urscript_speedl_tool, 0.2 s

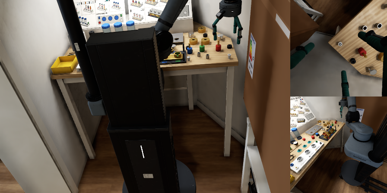R 342 684 1313, 0 100 0, -99 0 11, 128. Base. Camera 1632, -9 60 79, 99 15 0

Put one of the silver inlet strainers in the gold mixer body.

speedl(in_tool([-0.057, 0.142, 0.025, 0.00, 0.00, 0.00]), a=5)
rq_move(0)
set_base([0.000, 0.000, 0.00])
